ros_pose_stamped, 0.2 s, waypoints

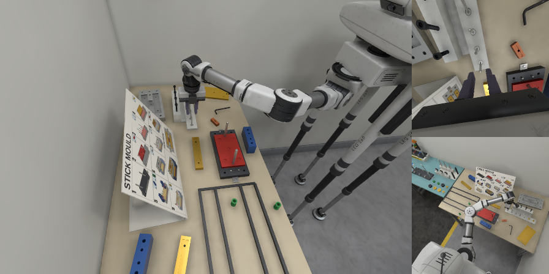R 834 -110 959, 0 0 -100, -100 1 0, 26. Base. Camera 924 589 1564, -15 -65 -74, -98 17 5
pose: {position: {x: 0.8337, y: -0.1103, z: 0.9592}, orientation: {x: -0.702, y: 0.712, z: -0.001, w: 0.000}}
gripper: {position: 0.0258}
base: {forward: 0.0000, left: 0.0000, turn_left: 0.000}

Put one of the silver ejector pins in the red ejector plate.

pose: {position: {x: 0.8336, y: -0.1093, z: 0.9492}, orientation: {x: -0.702, y: 0.712, z: 0.000, w: 0.000}}
base: {forward: -0.0001, left: -0.0002, turn_left: 0.000}
